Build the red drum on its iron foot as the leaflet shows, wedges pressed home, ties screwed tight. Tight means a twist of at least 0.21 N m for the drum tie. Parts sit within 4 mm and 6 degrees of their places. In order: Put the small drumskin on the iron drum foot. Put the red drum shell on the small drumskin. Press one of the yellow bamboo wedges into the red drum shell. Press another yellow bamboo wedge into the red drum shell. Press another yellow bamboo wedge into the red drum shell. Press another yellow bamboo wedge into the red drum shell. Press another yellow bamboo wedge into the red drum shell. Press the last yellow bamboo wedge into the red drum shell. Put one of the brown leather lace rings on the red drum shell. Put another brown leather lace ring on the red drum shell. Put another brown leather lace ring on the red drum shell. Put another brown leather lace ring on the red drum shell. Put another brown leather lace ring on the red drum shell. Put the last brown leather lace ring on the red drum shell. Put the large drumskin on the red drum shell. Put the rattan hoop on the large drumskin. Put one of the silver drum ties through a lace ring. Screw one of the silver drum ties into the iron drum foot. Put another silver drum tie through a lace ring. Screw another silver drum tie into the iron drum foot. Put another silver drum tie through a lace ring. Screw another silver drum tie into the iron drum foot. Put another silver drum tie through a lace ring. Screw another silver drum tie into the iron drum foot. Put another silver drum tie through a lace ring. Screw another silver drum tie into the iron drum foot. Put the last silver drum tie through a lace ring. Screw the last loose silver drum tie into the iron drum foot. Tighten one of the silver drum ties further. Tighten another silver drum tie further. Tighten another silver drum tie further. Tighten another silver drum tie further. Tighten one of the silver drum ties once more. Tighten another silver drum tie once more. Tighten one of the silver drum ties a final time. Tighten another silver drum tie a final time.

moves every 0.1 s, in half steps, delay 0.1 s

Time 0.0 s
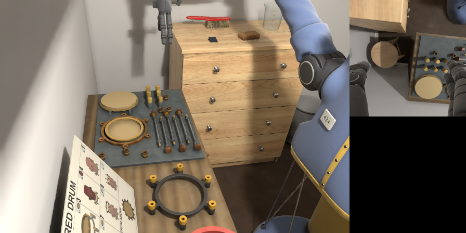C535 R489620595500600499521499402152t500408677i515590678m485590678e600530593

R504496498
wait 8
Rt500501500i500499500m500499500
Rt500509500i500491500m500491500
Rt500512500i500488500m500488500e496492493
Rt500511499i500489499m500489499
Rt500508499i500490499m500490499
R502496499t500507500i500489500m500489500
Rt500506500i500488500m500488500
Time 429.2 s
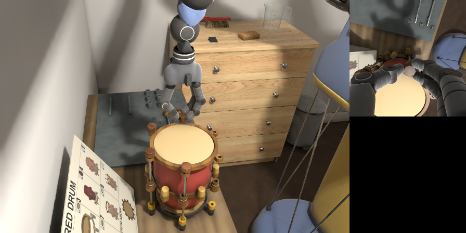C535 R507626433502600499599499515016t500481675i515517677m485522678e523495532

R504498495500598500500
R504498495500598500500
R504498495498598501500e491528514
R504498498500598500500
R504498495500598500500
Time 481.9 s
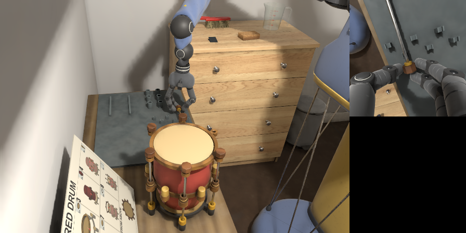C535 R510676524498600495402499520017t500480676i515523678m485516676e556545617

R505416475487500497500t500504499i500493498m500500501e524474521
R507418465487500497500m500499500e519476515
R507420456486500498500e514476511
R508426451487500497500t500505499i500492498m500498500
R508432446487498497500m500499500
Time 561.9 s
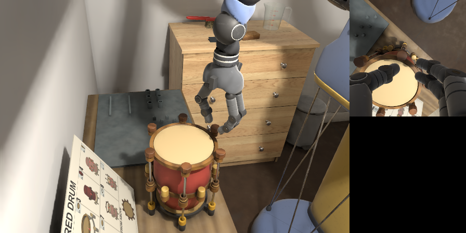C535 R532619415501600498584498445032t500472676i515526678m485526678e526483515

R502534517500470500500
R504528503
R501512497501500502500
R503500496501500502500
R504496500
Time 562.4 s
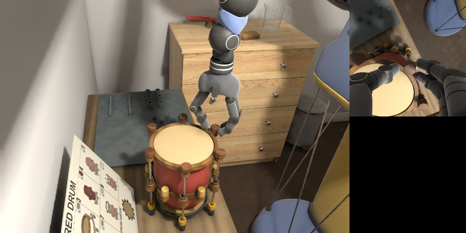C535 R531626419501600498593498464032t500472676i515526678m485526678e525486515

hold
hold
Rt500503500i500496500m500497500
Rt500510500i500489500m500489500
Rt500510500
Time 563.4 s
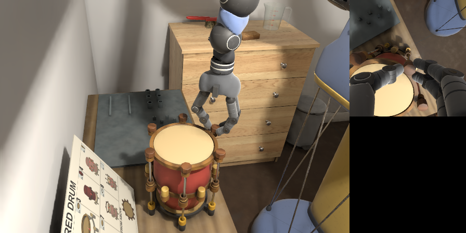C535 R531626419501600499593498463016t500481674i515520677m485519677e525486515

R504496500500546500500
R504496500500572500500m500485495e493516508
R504496498500590500500
R503496496500586500500i500487495m500483494
R500496496500570500500
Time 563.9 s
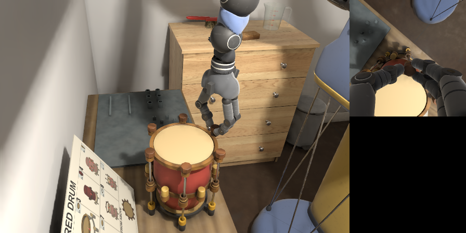C535 R532626420501600498559498419014t500482675i515515677m485521678e523491518

R500498496500544500500i500491496m500481493e496510502
R497498495501520502500t500519492i500491497m500478492
hold
hold
Rt500517493i500494497m500479493
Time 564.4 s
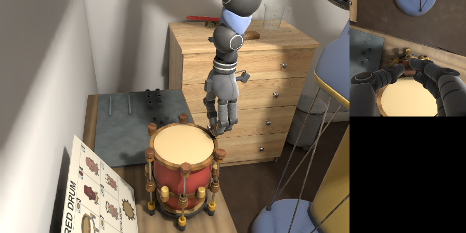C535 R533626420501600499536499407013t500482675i515512676m485522678e523492517

Rt500508497i500497499m500490497
R495496496t500499500i500501500m500501500
Rt500498500i500502500m500502500
Rt500497500i500503500m500502500
Rt500497500i500504500m500503500
R495496496t500494501i500511501m500505500
Ri500512501m500503500
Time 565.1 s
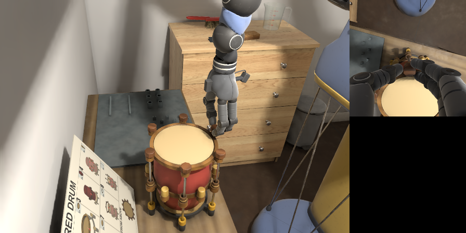C535 R533626419501600499536499407022t500478675i515518677m485526678e523491517

Rt500495501i500511501m500500499
Ri500506501m500499500
Ri500501500
R502480499500498500500i500498500
R496456502500496500500
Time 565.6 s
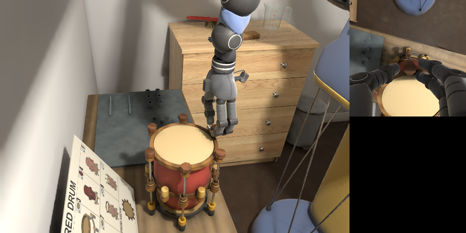C535 R532626419501600499535499407033t500472676i515529678m485527678e523491518

R473442514500480500500
R447444527500458500500
R424464541500442500500e517472545
R414492546500434500500e510486537
R423524539500442500500e499508525
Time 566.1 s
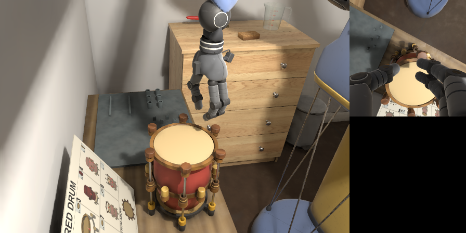C535 R519614427501600498565498424033t500472676i515527678m485527678e527483529

R443548529501456502500
R470552515501474502500
R491542505
R502522499
R504506498
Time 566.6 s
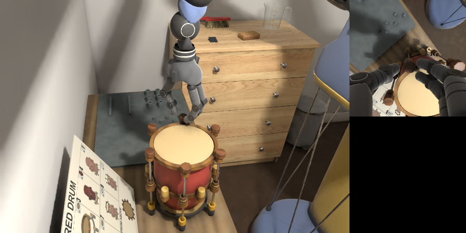C535 R508626432502600498583497445033t500472676i515527678m485527678e525489529

hold
hold
Rt500501500i500498500m500498500
Rt500510500i500490500m500489500
Rt500503499i500497499m500497499
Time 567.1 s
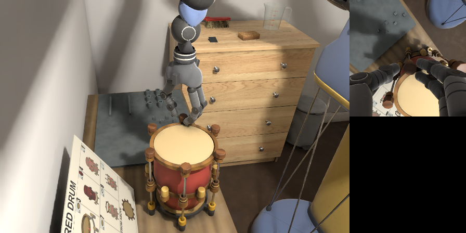C535 R508626432501600498583498444028t500474676i515524678m485525678e525489529

Rt500501500i500499500m500498500
Rt500504501m500494500
Rt500503501m500496500
Rt500505500m500494500
Rt500505498i500496499m500495498
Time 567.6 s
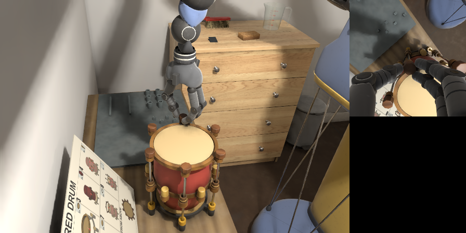C535 R508626432501600498583498444017t500481676i515522678m485519678e525489529

Rt500511495i500490497m500490496
Rt500516493i500487496m500486495
Rt500513494i500490496m500488495
R504496500501516502500t500514495i500489497m500488496
R504496500501540502500t500515494i500488496m500487495e496512505
R504496500500564500500t500518492i500486495m500485494
R506496499500584500500t500520491i500485495m500483494e490526512
R506496499500588500500i500486495m500484494
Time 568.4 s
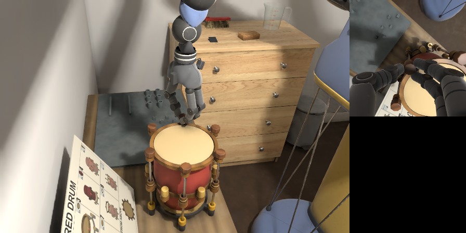C535 R508626433501600498559498419015t500482676i515520677m485518678e523492531

R505496497500574500500t500519491i500487495e491522509
R503498496500552500500t500519492i500490496m500482493
R503498496500526500500
Rt500518492i500491497
hold
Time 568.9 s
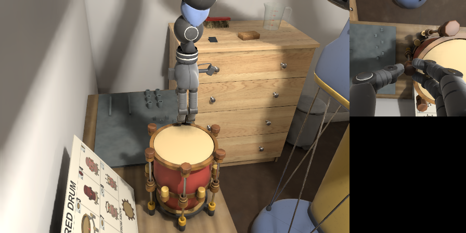C535 R509626433500600498515498401014t500482676i515518677m485519678e522496533

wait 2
R500498496500504500500
R500498496500516500500
R502498495500530500500
R502498495500548500500e496514505
R502498495500562500500t500517493i500494498m500482493
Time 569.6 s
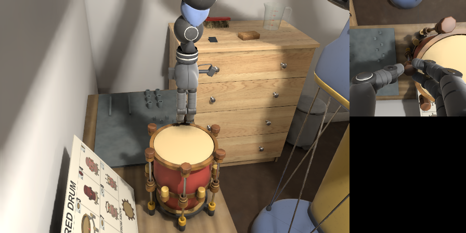C535 R509626433501600498500498400014t500481676i515517677m485519678e522497533

R500496496500558500500
R500498496500542500500
R501498497500524500500i500495498
hold
hold
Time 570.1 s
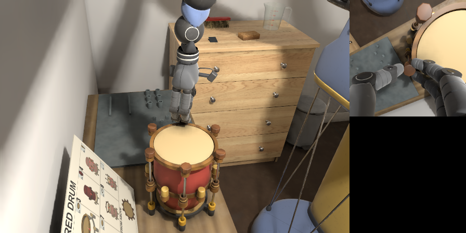C535 R510626433501600499464499407015t500481676i515516676m485520678e521500534

Rt500514495i500497499m500486495
R498496496t500505499i500499500m500495499
Rt500499500i500501500m500501500
Rt500498500i500502500m500502500
Rt500498499i500503499m500503499
Rt500497499i500504500m500504500
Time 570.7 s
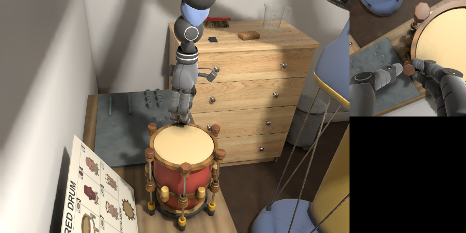C535 R509626432501600499463499407021t500477677i515519677m485522678e521500534

Rt500494500i500508501m500506500
Rt500494500i500508501m500504500
Rt500497500i500505501
hold
R502494499501498502500e502494499
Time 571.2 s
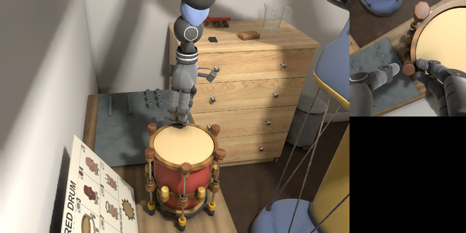C535 R509626432501600499463499407033t500471676i515527678m485527678e521500534

R497474495501490502500e506480499
R488456490500480500500e512466494
R469466480500454500500e514458475
R453486470500428500500e508468458
R445498463500416500500e502482447
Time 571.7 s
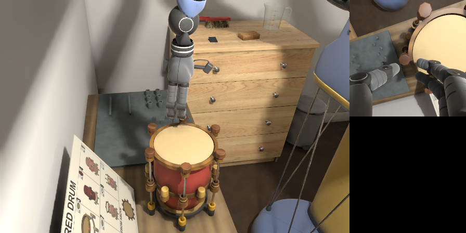C535 R503620429501600498496498400033t500472676i515527678m485527678e523491528

R441498463500414500500e502486447
R439500464501412502500e503488445
R442504465499414503500e501492441
R450514467499424503500e499500445
R470524482499454503500e495512464
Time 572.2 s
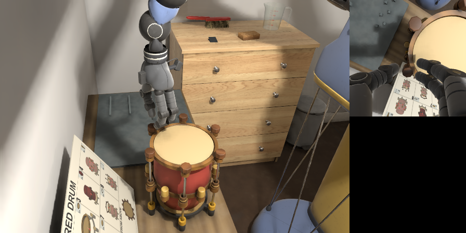C535 R486622420502600499567498426033t500472676i515527678m485527678e524487513

R492530493499482503500e492520484
R502518499
hold
hold
R504498498500500500500
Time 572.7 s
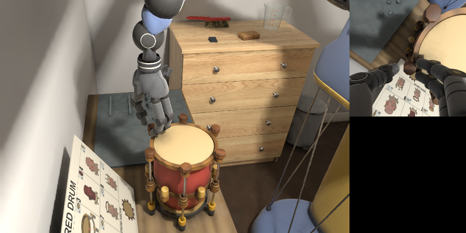C535 R485626419501600498573498432033t500472676i515527678m485527678e523489511

hold
Rt500505500i500496500m500494500
Rt500511500i500489500m500489500
Rt500506498i500496499m500495498
Rt500502500i500498500m500497500
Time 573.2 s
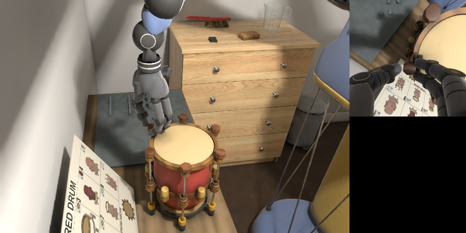C535 R485626419501600498573498432019t500479676i515522678m485520678e523489511

Rt500504499i500496499m500496499
Rt500513496i500489497m500489497
Rt500516494i500486496m500487496
hold
R504496498500506500500t500515494m500488496
R504496498500526500500
R504496500500550500500
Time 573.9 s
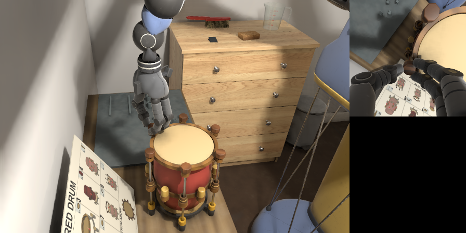C535 R485626419501600498567498426015t500480676i515520678m485517678e523491512

R506496499500576500500e487532514
R506498499500590500500t500517493i500487495m500488495
R506496499500582500500t500518493i500486495m500486495
R505496497500566500500t500520491i500486494m500485494e490526503
R503496496500538500500i500488495m500483493
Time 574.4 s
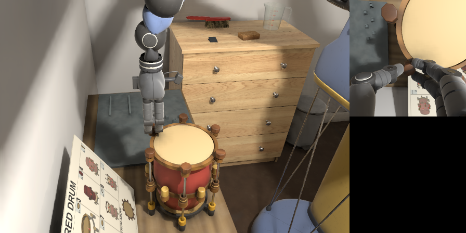C535 R486626419500600498505498400015t500481676i515517677m485519678e520498516

R500496496500516500500i500490495
R500496496500504500500
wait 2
Ri500489496m500482493
R501496497500502500500t500521491
R501496497500514500500
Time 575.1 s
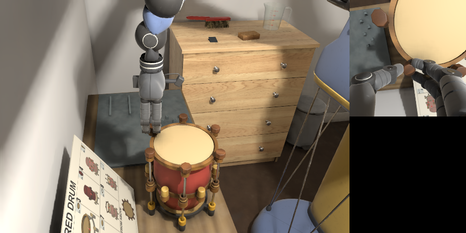C535 R486626419500600498498498400015t500481676i515517677m485519678e520498516

R503496496500530500500
R502496495500548500500
R502496495500560500500e492524502
R502496495500556500500t500520492i500492497
R500496496501544502500
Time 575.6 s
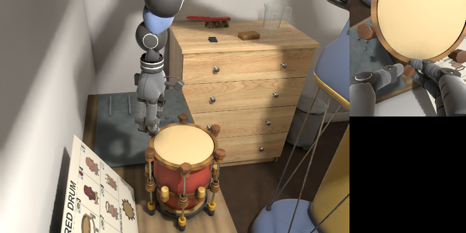C535 R486626419501600498458499409014t500481676i515513676m485520678e519502518

R498496496501526502500i500495497m500480492
Rt500519491i500497498
Rt500519492i500498499
Rm500481493
Rt500515493i500498499m500484494
Rt500506498i500499499m500494498
Rt500499500i500501500m500501500
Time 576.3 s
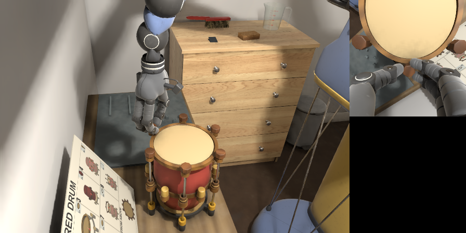C535 R486626419500600499449499414014t500480676i515514676m485520678e518503518

Rt500498500i500501500m500502500
Rt500498500i500502500m500504500
Rt500497500i500503500m500505500
Rt500495500i500510501m500505500
Rt500494500i500512501
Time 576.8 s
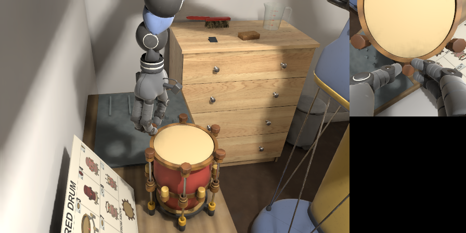C535 R486626419500600499448499415023t500475677i515518677m485524678e518503518

Rt500497500
Ri500504501
R504494498i500500501
R503476496500496500500
R503454492500488500500i500499500e509472495
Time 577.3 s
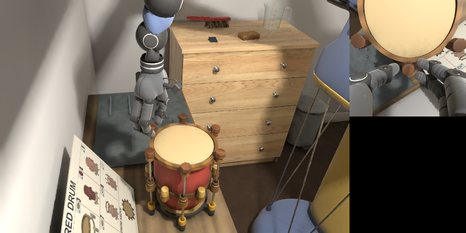C535 R486626419500600499448499414034t500471677i515528678m485527678e518502518

R502442470500458500500e515458472
R501444445500424500500e518454443
R502464434500406500500e517462428
R500484430500402500500e516470422
R499502433501402502500e516480418
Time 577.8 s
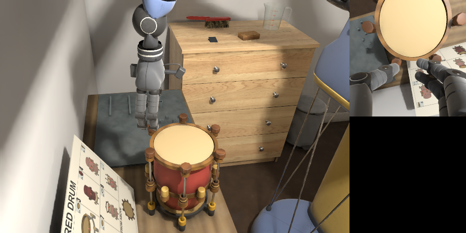C535 R486614407501600498504498400033t500471677i515527678m485527678e523491504

R499514433501402502500e514490418
R501532441500414500500e510504427
R500546453498432501500e503518440
R502546472498460501500e497526463
R503536489e493526481
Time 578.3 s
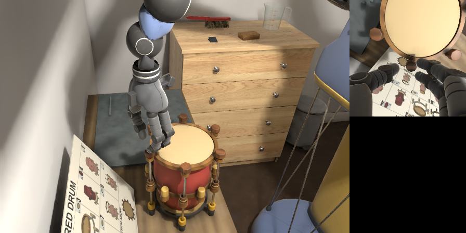C535 R485622392501600499572498431033t500471677i515527678m485527678e526491486

R503520501
hold
R504498498
hold
hold
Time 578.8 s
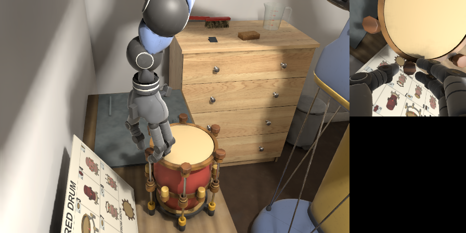C535 R485626392501600498574498433033t500471677i515527678m485527678e525493486

hold
Rt500508500i500492500m500492500
Rt500502499i500498499m500498499
Rt500509497i500493498m500493498
Rt500505500i500495500m500495500
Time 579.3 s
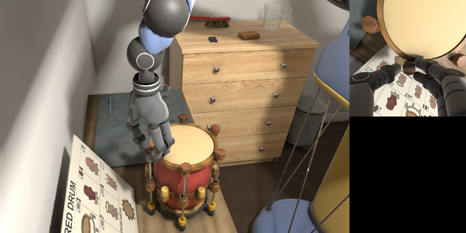C535 R485626392501600498574498433024t500476676i515522677m485522677e525493486

Rt500503501i500497501m500497501
Rt500496502i500503501m500497501
R502498499500510500500t500505498i500496498m500496498
R504498498500532500500t500514494i500489496m500490496
R504498500500558500500t500517493i500486495m500488495
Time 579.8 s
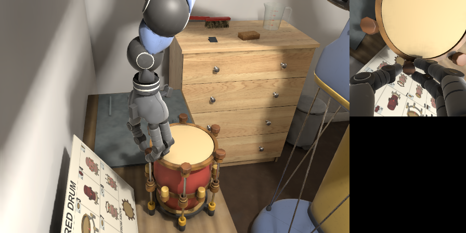C535 R485626392501600498566498425017t500479676i515520677m485517677e524494487

R507498501500582500500i500489496m500490496e483536511
R506498499500590500500i500489496
R505496497500578500500t500517493i500489496m500487495
R503498496500558500500t500519492i500488496m500484494
R501498497500530500500i500490496m500482493
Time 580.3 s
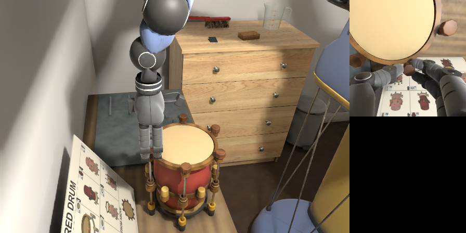C535 R486626392501600498504498400015t500480675i515515676m485519677e520502492

hold
Ri500492497
hold
R498496496501502502500t500513495i500495498m500488496
Rt500503499i500499499m500497499
Rt500499500i500501500m500501500
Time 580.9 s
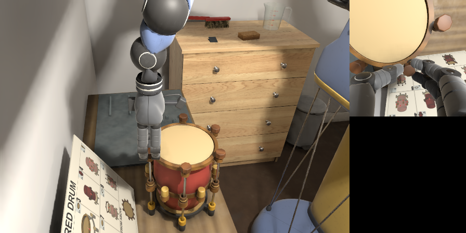C535 R486626392500600498500498400015t500480676i515515676m485520677e520503492

Rt500498500i500502500m500502500
Rt500497500i500502500m500504500
Rt500496500i500506500m500505500
Rt500494500i500508500
R504496498t500496500i500509501m500503500
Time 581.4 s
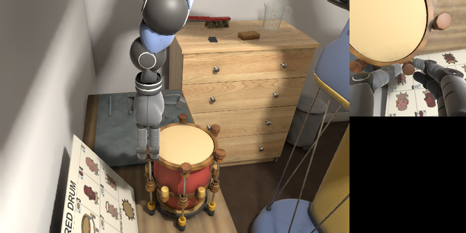C535 R485626392500600498499498400025t500475676i515521677m485524678e520502491

Ri500505501
Ri500502501
R504492498
R504472498
R511452495500492500500e511472495
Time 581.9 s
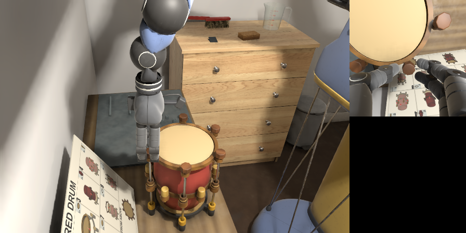C535 R486625392500600498500498400032t500472676i515527678m485526678e521501492

R528446484502466499500e520456486
R548454471502440499500e524454472
R563474461500422500500e525460465
R571492459500412500500e524466459
R573502458500406500500e525470453
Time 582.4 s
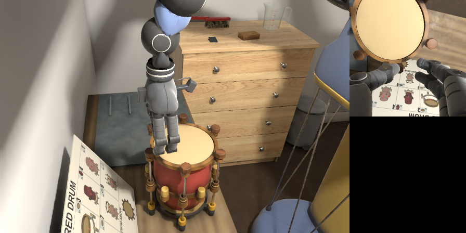C535 R496615386501600498546498411032t500472676i515527678m485526678e527489485

R565512460500414500500
R546534472500442500500
R526548485500470500500
R511546495
R504530498
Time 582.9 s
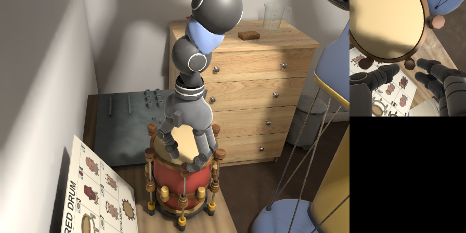C535 R508623378501600499586499449033t500472676i515527678m485526678e529489477

R503512501
R504502500500500500500
R504498498
hold
Rt500504500i500494500m500495500
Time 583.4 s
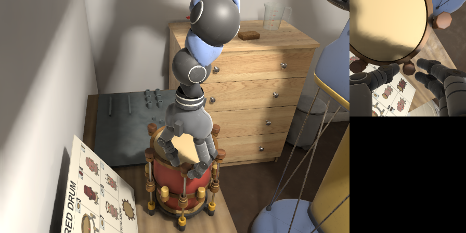C535 R508626378501600499586498449033t500472676i515527678m485526678e528491477

R502498499t500511500i500488500m500489500
hold
Rt500503499i500497499m500497499
Rt500509496i500493496m500493497
Rt500517492i500486494m500487494
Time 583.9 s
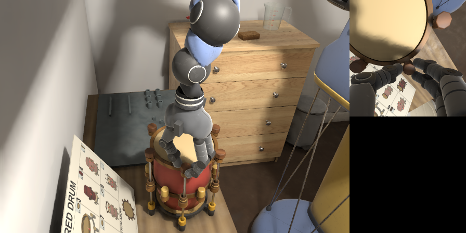C535 R508626378501600499586498448019t500479676i515520678m485519678e528491477

R502498499500506500500t500515493i500488495m500489495
R503496501500528500500t500513495i500488496m500490497e495510503
R504496500500554500500t500513495
R504496500500578500500t500515494i500487496m500488496
R504496498500592500500t500518493i500487496m500485495e480540513
